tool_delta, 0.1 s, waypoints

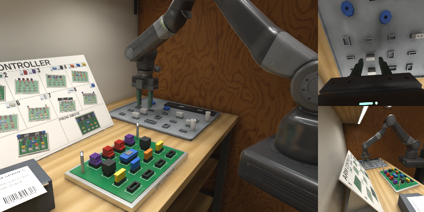R -52 320 975, 0 100 0, 85 0 -52, 46. Base. Camera 375, 1 32 95, 100 -4 0

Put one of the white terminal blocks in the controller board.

R500500504500500499500 B500499500
